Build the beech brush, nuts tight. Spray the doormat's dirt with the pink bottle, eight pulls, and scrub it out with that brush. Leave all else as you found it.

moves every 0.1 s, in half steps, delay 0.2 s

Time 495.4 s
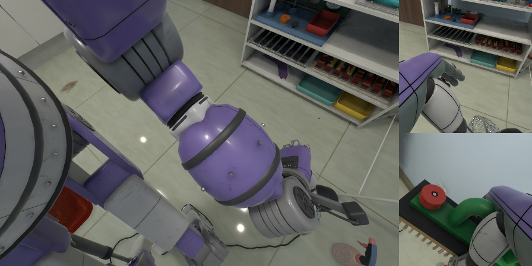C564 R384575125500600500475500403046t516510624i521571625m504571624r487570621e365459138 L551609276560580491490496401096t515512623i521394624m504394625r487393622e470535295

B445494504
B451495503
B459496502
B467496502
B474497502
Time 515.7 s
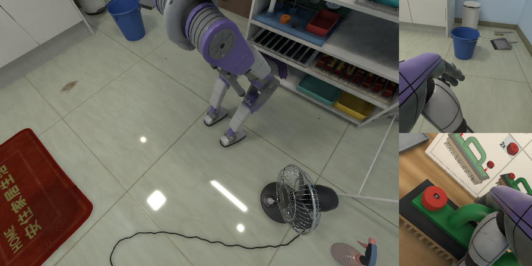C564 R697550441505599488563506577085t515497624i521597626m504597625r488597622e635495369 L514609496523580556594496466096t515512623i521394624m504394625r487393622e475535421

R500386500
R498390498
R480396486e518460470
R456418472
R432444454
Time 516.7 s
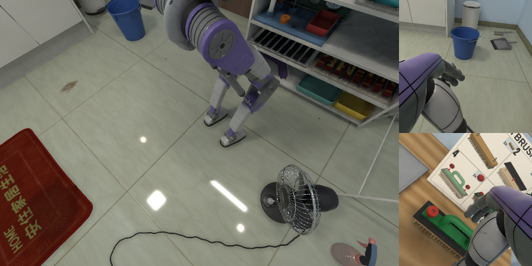C564 R680515430506599488563505577085t515497625i521597626m504597625r488597622e640486348 L514609496523580556594496466096t515512623i521394624m504394625r487393622e475535421

R486500492
hold
hold
hold
hold
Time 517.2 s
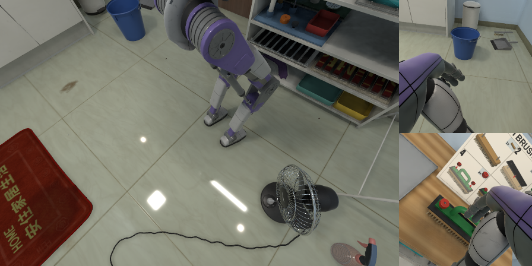C564 R672514425505599488563506577085t515497625i521597626m504597625r488597622e640486341 L514609496523580556594496466096t515512623i521394624m504394625r487393622e475534421

hold
R498500500
hold
hold
hold
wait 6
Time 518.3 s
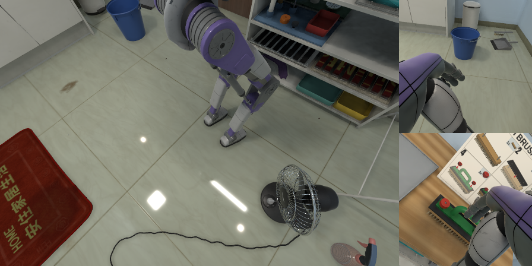C564 R672514425505599488563506577085t515497625i521597626m504597625r488597622e640486341 L514609496523580556594496466096t515512623i521394624m504394625r487393622e475534421

hold
hold
hold
hold
hold
hold
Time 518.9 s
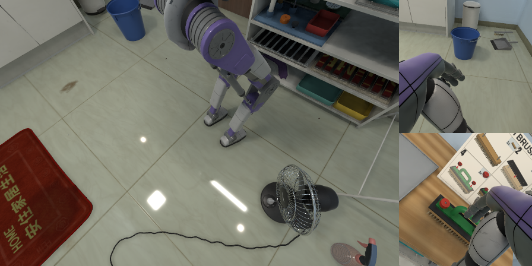C564 R672514425505599488563506577085t515497625i521597626m504597625r488597622e640486341 L514609496523580556594496466096t515512623i521394624m504394625r487393622e475534421

hold
hold
hold
hold
hold
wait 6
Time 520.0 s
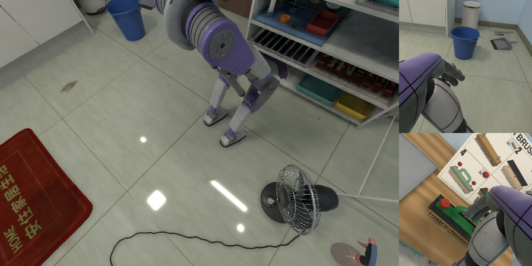C564 R672514425505599488563506577085t515497625i521597626m504597625r488597622e640486341 L514609496523580556594496466096t515512623i521394624m504394625r487393622e475534421

hold
hold
hold
hold
hold
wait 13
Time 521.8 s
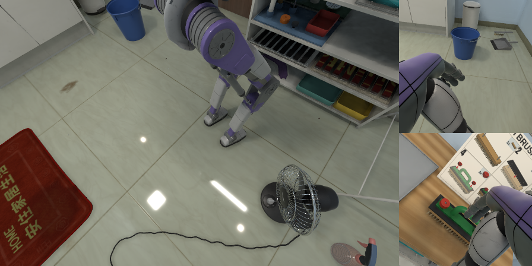C564 R672514425505599488563506577085t515497625i521597626m504597625r488597622e640486341 L514609496523580556594496466096t515512623i521394624m504394625r487393622e475534421

hold
hold
hold
hold
hold
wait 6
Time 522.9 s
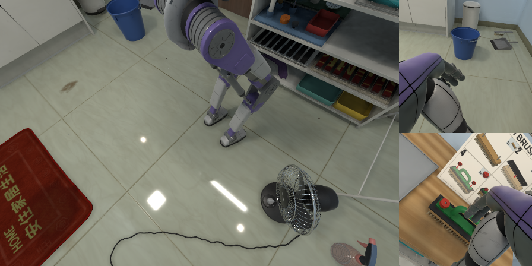C564 R672514425505599488563506577085t515497625i521597626m504597625r488597622e640486341 L514609496523580556594496466096t515512623i521394624m504394625r487393622e475534421

hold
hold
hold
hold
hold
hold
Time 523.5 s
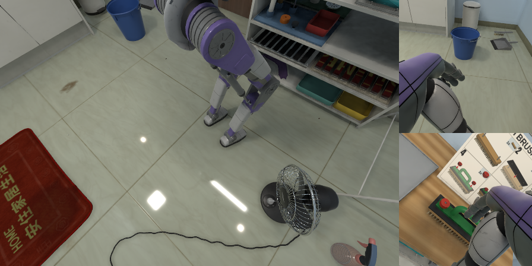C564 R672514425505599488563506577085t515497625i521597626m504597625r488597622e640486341 L514609496523580556594496466096t515512623i521394624m504394625r487393622e475534421

hold
hold
hold
hold
hold
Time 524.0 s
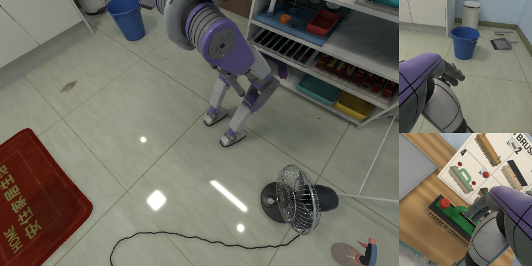C564 R672514425505599488563506577085t515497625i521597626m504597625r488597622e640486341 L514609496523580556594496466096t515512623i521394624m504394625r487393622e475534421

done
